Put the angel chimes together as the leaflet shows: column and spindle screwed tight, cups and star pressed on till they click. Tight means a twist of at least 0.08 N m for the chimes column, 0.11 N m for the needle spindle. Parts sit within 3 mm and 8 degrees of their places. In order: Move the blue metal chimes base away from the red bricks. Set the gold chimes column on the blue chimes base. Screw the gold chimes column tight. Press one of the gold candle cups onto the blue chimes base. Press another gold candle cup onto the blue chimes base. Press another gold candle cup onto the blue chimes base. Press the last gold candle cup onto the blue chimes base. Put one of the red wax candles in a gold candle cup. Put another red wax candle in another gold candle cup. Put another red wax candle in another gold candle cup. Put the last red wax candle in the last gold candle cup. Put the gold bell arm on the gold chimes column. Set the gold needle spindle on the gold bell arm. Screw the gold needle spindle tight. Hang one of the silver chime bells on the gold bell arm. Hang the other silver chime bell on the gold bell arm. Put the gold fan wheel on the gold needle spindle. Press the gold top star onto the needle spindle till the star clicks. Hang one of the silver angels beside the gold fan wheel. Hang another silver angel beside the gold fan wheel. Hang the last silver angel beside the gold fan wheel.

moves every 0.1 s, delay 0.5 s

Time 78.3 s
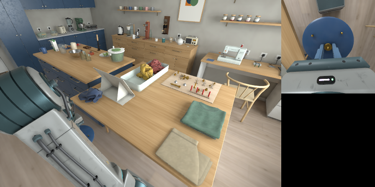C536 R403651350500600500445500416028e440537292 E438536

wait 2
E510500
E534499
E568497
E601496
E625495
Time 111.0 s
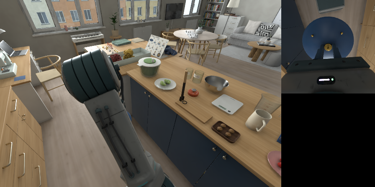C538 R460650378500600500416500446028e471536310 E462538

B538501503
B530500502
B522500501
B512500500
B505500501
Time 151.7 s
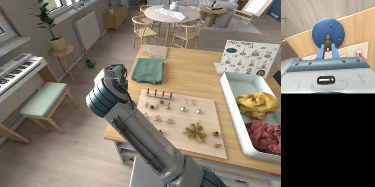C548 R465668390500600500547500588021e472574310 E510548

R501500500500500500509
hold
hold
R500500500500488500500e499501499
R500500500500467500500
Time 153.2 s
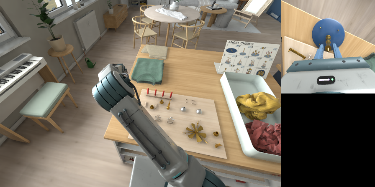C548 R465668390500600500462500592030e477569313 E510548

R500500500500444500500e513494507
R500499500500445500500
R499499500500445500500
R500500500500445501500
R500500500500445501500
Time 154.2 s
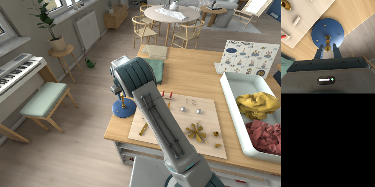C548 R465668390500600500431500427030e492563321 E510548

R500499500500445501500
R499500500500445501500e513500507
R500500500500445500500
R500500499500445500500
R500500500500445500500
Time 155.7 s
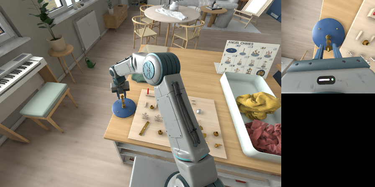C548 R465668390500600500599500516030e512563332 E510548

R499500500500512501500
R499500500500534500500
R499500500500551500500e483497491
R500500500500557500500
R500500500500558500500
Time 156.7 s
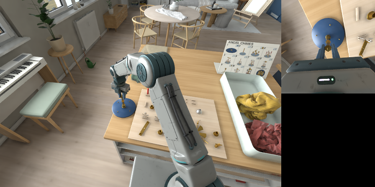C548 R465668391500600500585500447021e507562329 E510548

R500501500499558500500
R500501499500558499500
R500501499500557499500
R500501499500557499500
R500501499500557499500
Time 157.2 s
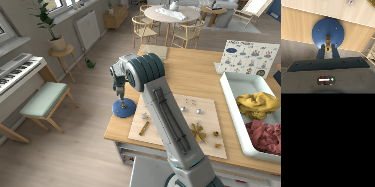C548 R465668390500600500497500400021e500561325 E510548

R500501500499558500500
R500501500500558500500
R500501500500558499500e482508491
R500501499500557499500
R500501500500557500500
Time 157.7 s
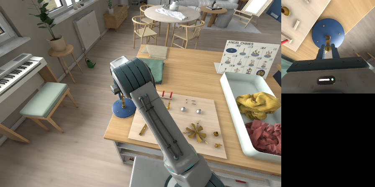C548 R465668390500600500412500452021e491563320 E510548

R500501500500557500500
R500501500500558500500e484511492
R500501500500558499500
R500501500500557499500
R500501500500557499500
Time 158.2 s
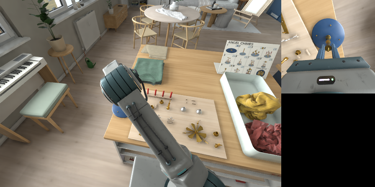C548 R465668390500600500414500551021e483566316 E510548

R500501500500558500500
R500501500500558500500e486513493
R500501500500558500500
R500501500500545499500
R501501500500523499500
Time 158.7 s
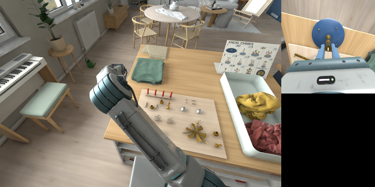C548 R465668390500600500500500600021e475571312 E510548

hold
hold
R500501500500500500514
R500501500500500500509
hold
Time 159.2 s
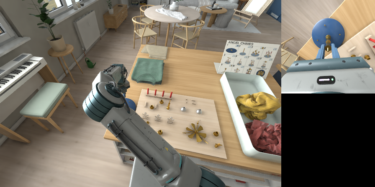C548 R464668390500600500579500561021e469576309 E510548

R501500500
R501500500500496500500
R501500500500478500500
R500500500500458500500
R500499500500447500500e509491504
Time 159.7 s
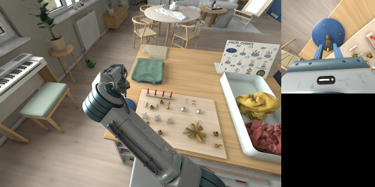C548 R464668390500600500580500559030e469577309 E510548

R500499500500444500500
R500500500500444501500
R500499500500444501500
R501500500500445501500
R500500500500445500500e511492506
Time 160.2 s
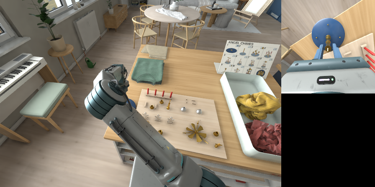C548 R465668390500600500551500586030e471575310 E510548

R500500500500445500500
R500499500500445500500
R500499500500445501500
R500499500500444501500
R501500500500444500500e513495507
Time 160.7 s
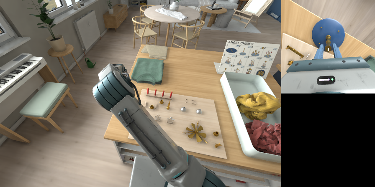C548 R465668390500600500455500589030e477569313 E510548

R500500500500445500500
R500500499500445500500
R500499500500445500500
R501500500500445500500
R500500500500445501500e514497508
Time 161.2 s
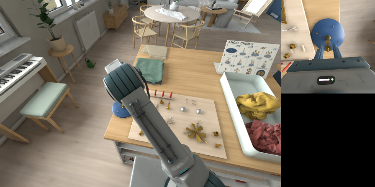C548 R465668391500600500401500510030e485565317 E510548

R500500499500445501500
R500499500500445500500
R500499500500444500500
R500500500500444500500
R500500500500445500500
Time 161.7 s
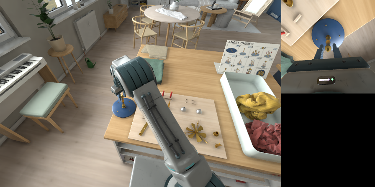C548 R465668390500600500437500422030e492562321 E510548

R500500500500445500500e513500508
R500500500500445501500
R500500500500445501500
R501500500500445500500
R500500500500448500500
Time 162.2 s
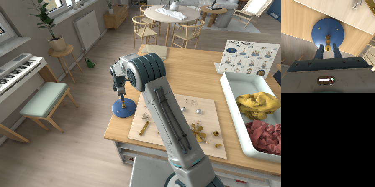C548 R465668390500600500532500405030e500561325 E510548

R500500500500467500500
R500499500500487500500
hold
hold
R501500500500501501482
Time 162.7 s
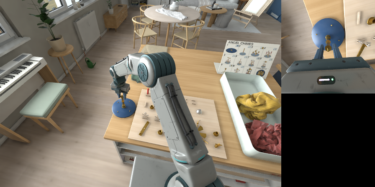C548 R465668390500600500597500475030e508562330 E510548

hold
hold
hold
R499500500500504500500
R499500500500523500500e490499494
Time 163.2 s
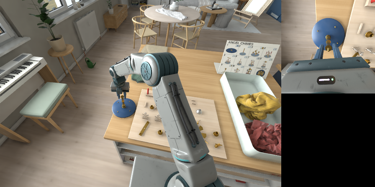C548 R465668390500600500600500495030e511563332 E510548

R500500500500544500500
R500500500500555499500
R500500500500557499500
R500500500500557499500
R500500500500557500500
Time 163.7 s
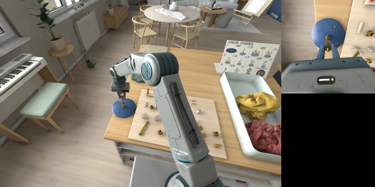C548 R465668390500600500599500489021e511563332 E510548

R500500499499557500500
R500501500499557500500e481502490
R500501499500557499500
R500501499500557499500
R500501500500557499500
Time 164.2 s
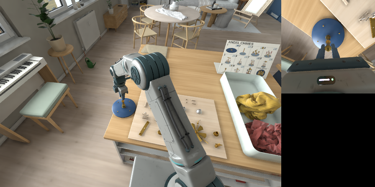C548 R465668391500600500546500411021e503561327 E510548

R500501499500558500500
R500501499500558500500
R500501500500557500500
R500501500499557499500
R500501499499557499500e482508491
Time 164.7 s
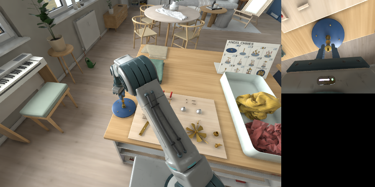C548 R465668390500600500448500415021e494562322 E510548

R500501499500557499500
R500501500500557500500
R500501500500557500500
R500501500500557499500
R500501500500557499500e483511491
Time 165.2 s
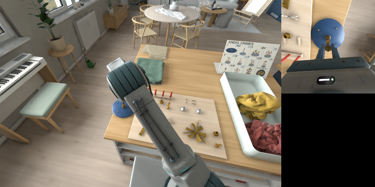C548 R465668391500600500400500501021e487564318 E510548

R500501500500558499500
R500501500500558500500
R500501500500557500500
R500501500500557500500
R500501500500553499500e487513493
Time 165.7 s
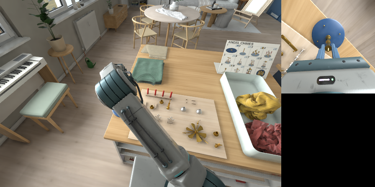C548 R465668390500600500449500586021e479568314 E510548

R500501500500534499500
R500501500500514499500
hold
hold
R500501500500499500514
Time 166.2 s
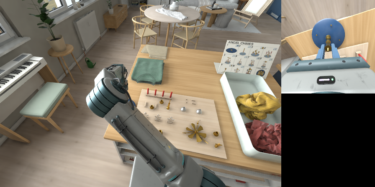C548 R465668390499600500548500588021e472573311 E510548

R500501500500499500509
hold
R501500500
R501500500500497500500
R501500500500478500500
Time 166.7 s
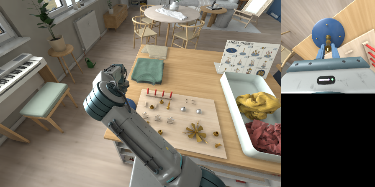C548 R464668390500600500565500576022e470576310 E510548

R500499500500458501500
R501499500500447501500
R501500500500445500500e511490505
R500500500500444500500
R499500500500444501500
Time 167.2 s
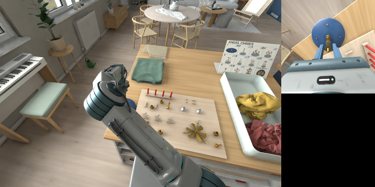C548 R465668390500600500561500579030e470576310 E510548

R500499500500445501500e512491506
R501499500500445501500
R500500500500445500500
R500500500500444500500
R500499500500444500500
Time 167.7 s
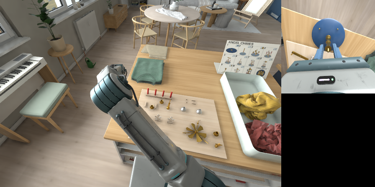C548 R465668390500600500471500596030e476571313 E510548

R500499500500445501500
R500500500500445501500e513495507
R501500500500445500500
R500500499500445500500
R500499500500445500500
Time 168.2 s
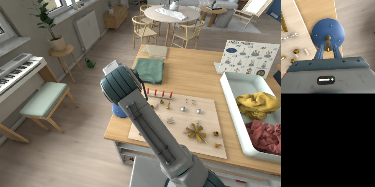C548 R465668390500600500404500527030e483566316 E510548

R501499500500445500500
R500500500500445500500
R500500500500445501500
R500500500500444501500e513498508
R501500500500444500500
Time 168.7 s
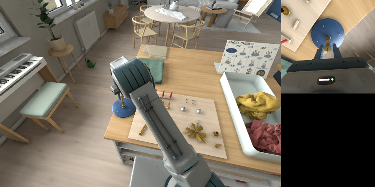C548 R465668390500600500425500434030e490563320 E510548

R500500499500445500500
R500500500500445500500
R500499500500445501500
R500500500500445501500
R500500500500445500500
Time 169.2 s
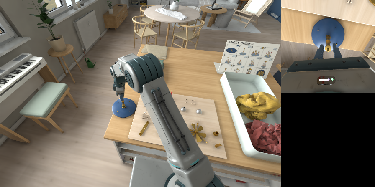C548 R464669390500600500515500401030e498562325 E510548

R500500500500445500500e512503507
R500499500500448500500
R500500499500467500500
R500500500500487501500
R500500500
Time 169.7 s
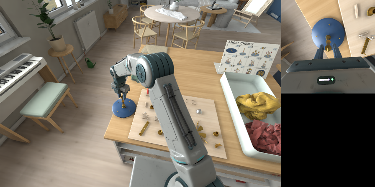C548 R465669390500600500591500458030e507562329 E510548

hold
R500500500500501500481
R500500500
hold
hold
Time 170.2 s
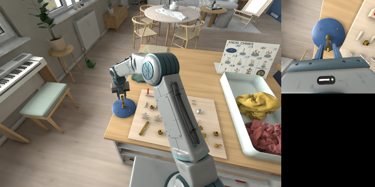C548 R465669390500600500599500517030e512563332 E510548

R500500499500503500500
R500500499500523500500
R500500500500544500500
R500500499500556499500
R500500499500558499500
R500500499500558499500
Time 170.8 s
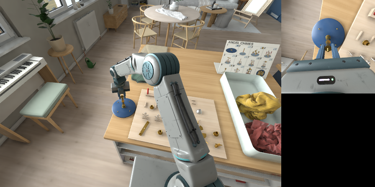C548 R465669391500600500599500516021e512563332 E510548

R500500499499558500500e481500490
R500500499499558500500
R500500500499557499500
R500500500500557499500
R500501499500558499500
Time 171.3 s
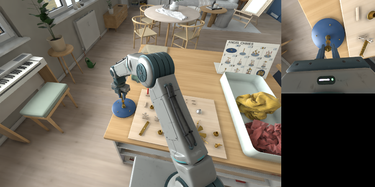C548 R465669390500600500584500446021e506562329 E510548

R500501500500558499500
R500501500500558500500
R500501500500558500500
R500501500500558500500e481505490
R500501499500557499500
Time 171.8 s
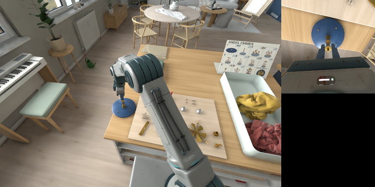C548 R465668390500600500497500400021e498562324 E510548

R500501500500557499500
R500501500500558499500
R500501500500558500500
R500501500500558500500
R500501500500558500500
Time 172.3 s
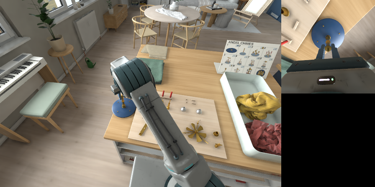C548 R465668391500600500412500453021e489563320 E510548

R500501500500558499500e483511491
R500501500500558499500
R500501500500558499500
R501501500500558500500
R501501500500557500500e485513493
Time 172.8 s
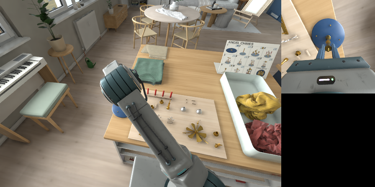C548 R465668390500600500415500552021e482567316 E510548

R501501500500557499500
R501501500500558499500
R501501500500554500500
R500501500500535500500
hold
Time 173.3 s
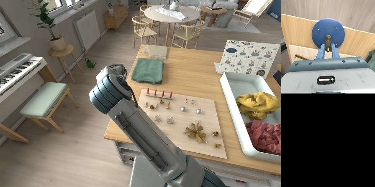C548 R465668390500600500502500600021e474572312 E510548

hold
hold
R501501500500500500515
R501501500500500500509
hold
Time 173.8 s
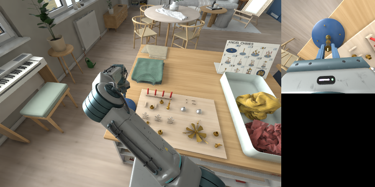C548 R465668390500600500580500560021e469577309 E510548

hold
R500500500500488500500
R500500500500467500500
R500499500500451500500e508492504
R500499500500445500500
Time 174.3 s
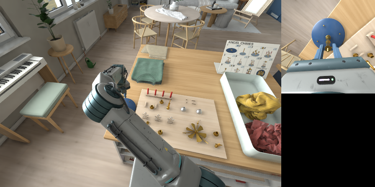C548 R465669390500600500582500558030e469577309 E510548

R500500500500445500500
R501500500500445501500
R500499500500445501500
R500499500500444501500e511491506
R500499500500444500500
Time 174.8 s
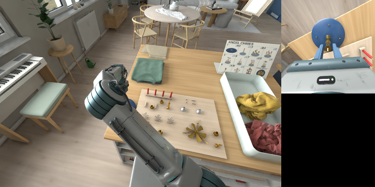C548 R465669390500600500544500590030e471575310 E510548

R500500500500445500500
R500500500500445500500
R500500500500445500500
R500499499500445501500
R501499500500445501500e514494507
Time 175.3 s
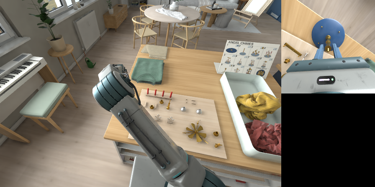C548 R465669390500600500448500585030e477570313 E510548

R501500500500445500500
R500500500500444500500
R499500500500444500500
R501499500500445500500
R500499499500445500500
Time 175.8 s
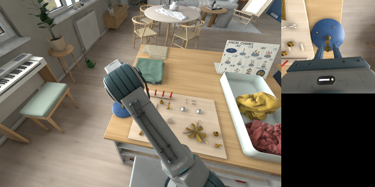C548 R465669390500600500400500503030e485565317 E510548

R500500499500445501500
R500500500500445501500e513499508
R500500501500445500500
R499500500500445500500
R500500500500445500500
